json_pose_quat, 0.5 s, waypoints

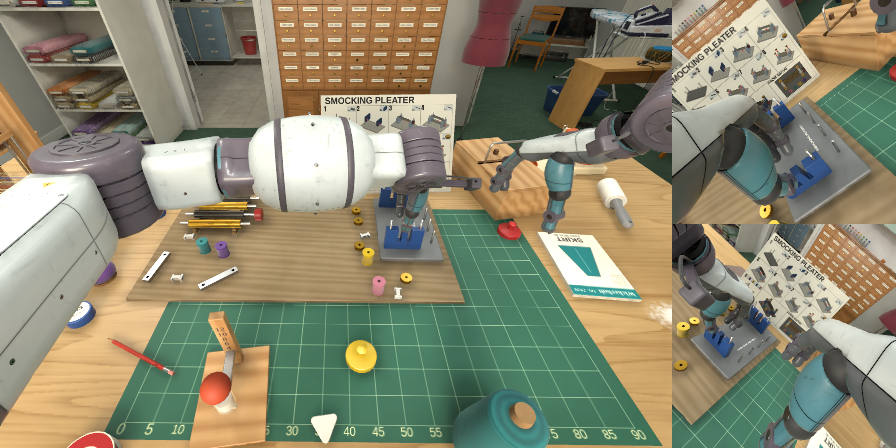R 657 -359 232, 0 -1 -100, 96 27 0, 109, tips 21 -7 153, 34 123 155, 10 123 155. L 740 -165 121, 2 0 -100, -99 13 -2, 27, tips 22 -35 153, 34 -81 154, 9 -82 154. Base. Head 0 41. Camera 194 0 583, 75 0 -66, 0 -100 0
{"right": {"position": [0.657, -0.359, 0.232], "rotation": [0.004, 0.602, 0.798, -0.001], "gripper": 0.109, "thumb": [0.021, -0.007, 0.153], "index": [0.034, 0.123, 0.155], "middle": [0.010, 0.123, 0.155]}, "left": {"position": [0.740, -0.165, 0.121], "rotation": [0.010, -0.658, 0.753, -0.005], "gripper": 0.027, "thumb": [0.022, -0.035, 0.153], "index": [0.034, -0.081, 0.154], "middle": [0.009, -0.082, 0.154]}, "base": [0.000, 0.000, 0.000], "head": [0.000, 0.722]}

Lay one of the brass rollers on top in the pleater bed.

{"right": {"thumb": [0.021, -0.006, 0.153], "index": [0.033, 0.122, 0.155]}, "left": {"position": [0.752, -0.094, 0.153], "rotation": [0.006, -0.522, 0.853, 0.015], "gripper": 0.026, "thumb": [0.022, -0.034, 0.153], "index": [0.033, -0.081, 0.155], "middle": [0.009, -0.082, 0.155]}, "head": [0.000, 0.724]}
